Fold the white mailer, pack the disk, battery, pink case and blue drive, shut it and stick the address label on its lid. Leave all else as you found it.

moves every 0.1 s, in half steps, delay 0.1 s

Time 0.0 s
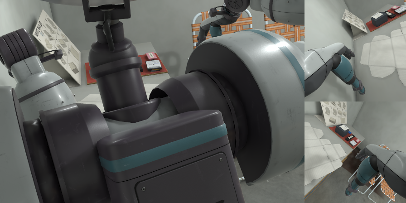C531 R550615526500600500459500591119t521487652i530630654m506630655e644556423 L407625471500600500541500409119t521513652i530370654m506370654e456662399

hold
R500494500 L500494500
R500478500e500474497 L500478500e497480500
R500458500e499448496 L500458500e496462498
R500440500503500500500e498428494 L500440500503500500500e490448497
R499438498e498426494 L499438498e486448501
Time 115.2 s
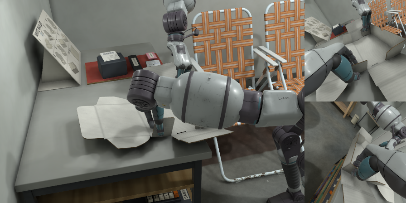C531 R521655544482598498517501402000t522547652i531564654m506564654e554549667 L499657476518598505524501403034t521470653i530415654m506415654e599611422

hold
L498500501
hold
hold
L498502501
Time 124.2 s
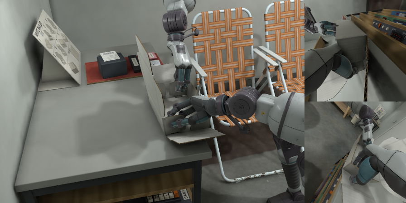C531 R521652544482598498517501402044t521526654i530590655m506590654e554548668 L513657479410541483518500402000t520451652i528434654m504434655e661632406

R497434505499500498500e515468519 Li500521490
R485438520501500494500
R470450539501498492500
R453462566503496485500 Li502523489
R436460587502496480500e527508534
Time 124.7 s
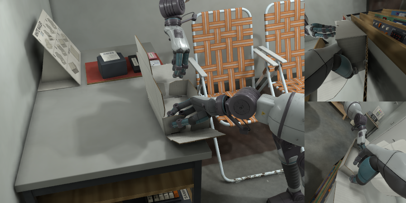C531 R519639548485599498518501402044t521526654i530590655m506590654e558544672 L513657479410541483518500402000t519451652i526434653m504434655e661632406

R430458602502496480500e526504530
R433464609504498482500e525502529 Li499520490
R447474616503498488500e530504532 Lt505465484
R460490621e538510539
R472500606e540506537
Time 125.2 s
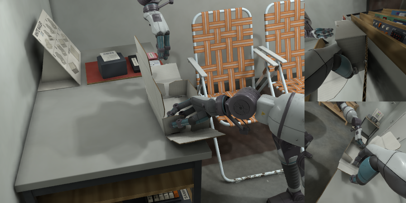C531 R505630573499600499521499402044t521526654i530590655m506590654e566546681 L513657479410541483518500402000t520451652i526434653m504435655e661632406

R482516581e527506524
R489538547
R494558518
R496570498
R497574490e482520484
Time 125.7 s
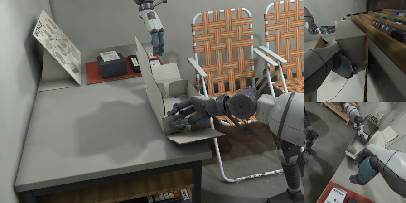C531 R501635591499600499521499402044t521526654i530590655m506590654e571549686 L513657479410541483518500402000t519451652i525434653m504435655e661632406

R499558486 L500512500
R504534479
R507500464
R510474449
R510456436e478478479
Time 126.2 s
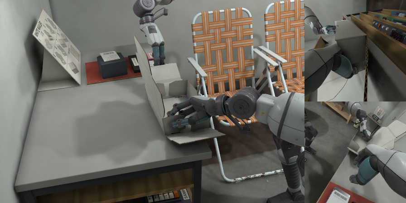C531 R501647587500600499521499402044t521526654i530590655m506590654e568553683 L513657479410541483518500402000t519451652i525434653m504435655e661632406

R514454428e474474474
R515460422m500505501e470476468
R517466418e471480467
R518478419m500503501e467484462
R518484419m500502500e467488462
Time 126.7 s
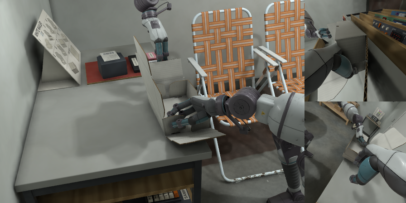C531 R505636569499600500521500402044t521526654i530590655m506590654e562547677 L513657479410541483518500402000t519451652i525434653m504435655e661632406

R517496425e466494458
R515498435e474496467
R512504442e475496466
R517520448m500500501e475504466 Lt506466484i503522490m503513493
R511520446m500500501e475502461
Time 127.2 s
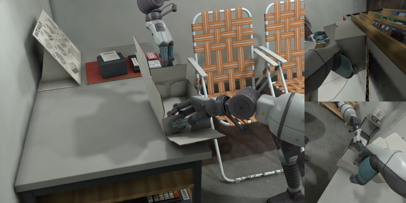C531 R509635551500600500521500402045t521526654i530590655m506591654e554545667 L513657480410541483518500402000t519451652i525434653m504435655e661632406

R512534447
R506540457m500502500
R504546466
R501552476
R502554486e488520482
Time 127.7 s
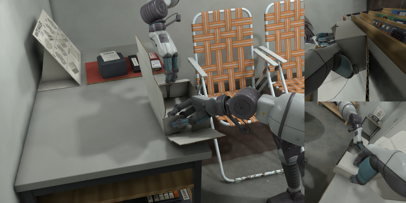C531 R512642540500600500521500402043t521526654i530588654m506590655e548548659 L513657480410540483518500402000t522451653i532434654m507435655e662632406

R501552494i500503501
R497546500
R494542502
R495540504i500499500
R497534505 Lt505465484
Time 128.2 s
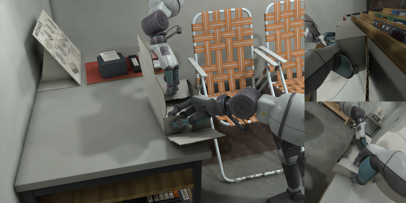C531 R512653537499600499521499402045t521526654i530591655m506591654e546554655 L513657480410540483518500402000t522451653i532434654m507435655e662632406

hold
Ri500499499
Rm500499500
hold
R498504501t500503500i501500500 Li497523488
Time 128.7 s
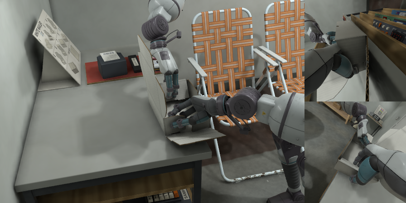C531 R512657538499600499521499402045t521526654i530590654m506592655e546556655 L513657480410540483518500402000t522451653i532434654m507435655e662632406

R498508504t500506500i500501500
R498514507e499498498 L497512500
R496516508t500505500e499500498 L497508500i501522489
R498516507t500505500 L497506500
R498514507 L497504500t507466484i502521490
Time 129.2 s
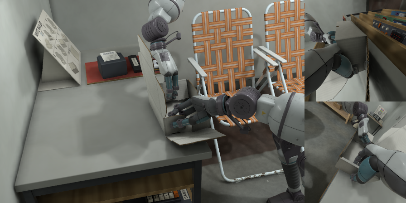C531 R511660539499600499521499402038t522533654i530592654m506591655e547557655 L513657480410541483518500402000t521451652i527434654m506435655e662632406

R498512507t500504500 L497500500
R498510507t500504500
R498510507t500504500
Rt500504500
Rt500504500 L499500498
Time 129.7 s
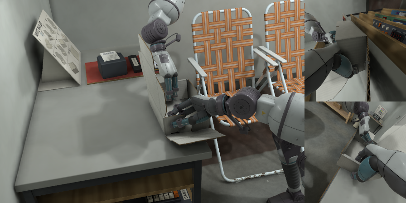C531 R511662541499600499521499402033t522539654i530592654m506591655e547558656 L513657480410540483518500402000t521451652i526434654m506435655e662632406

Rt499504500
Rt499504500
Rt500504500
Rt500500499
Rt501513495i500491499m500494499
Rt503526489i500482496m500490497
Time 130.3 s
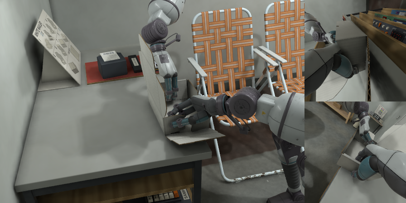C531 R511662541499600499521499402028t521543654i530592654m506591655e547558656 L513657480410540483518500402000t521451652i526434654m506435655e662633406

R500502503t504534485i500477494m500487496
R500502503t504531486
R500502503
R500502500t503523489i499486496m500494498 Lt506465484m500511494
R501502502t502521490i499486496
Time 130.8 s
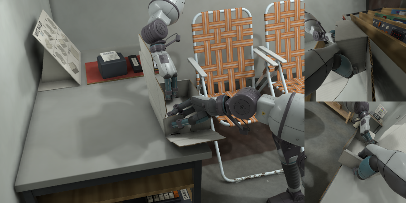C531 R511662542499600499521499402004t523556649i530580652m506581652e547558657 L513657479410539483519499402000t521451652i525434654m506435655e662633406

R500502503i499485496m500494499
R498502501t503522490i500484495
Rm501493498
hold
Rt503523489i500483494m501492497
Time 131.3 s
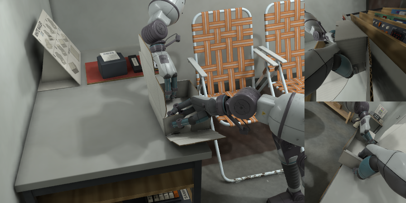C531 R511663543499600499521499402004t522557649i530580653m506581652e548559657 L513657479410539483519500402000t521451652i525433654m505435655e662633407

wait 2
R483500498t502520491i499485496 L482500499t505469486i504520491
R463500496500502500500t501514494i499489497m500495498 L460498498501502502500t504475489i504516493m501509495
R442500495t500507498i500494499m500497499e487506474 L436496497t502481493i501512495m501506497
R434502494502502499500t499505499i500497499m500498499 L426500497500504500500t497484494i494511495m501504498
R435500493500504500500t499502500i500498500m500499500 L429498495500504500500t498487495i497509496m501504498
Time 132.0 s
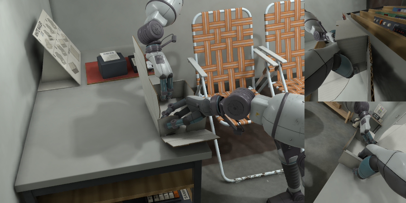C531 R503663542500600499520499402005t522555651i530580653m506581652e546560653 L504656479409539483518500402000t524451653i531433654m505435655e652630407

R453502492t499501500i500499500 L445500492t498489497i498508497
R473500496 L471500495t498490497i499507497m500503498e472490497
R492500499501500502500 Lt499491497i499506498m500503499e490496497
Ri500499500 Lt499492497i500506498
Rt500502500
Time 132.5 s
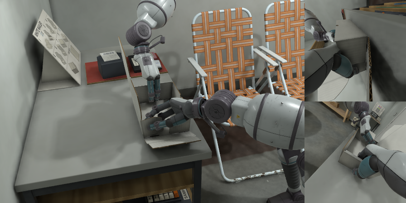C531 R495663541500600499519499402007t521553652i530580653m506581653e544562650 L494657478409539485517500401000t523452653i529433654m505434655e645628406

R498502501m499500500 Lt499493498i500506498
Ri500499500 Li500505498
Rm500499500 Lt499496499i500503499m500502499
R500500500 Lt500499500i500499500m500499500
L503500500t500501500
Li500499500m500499500
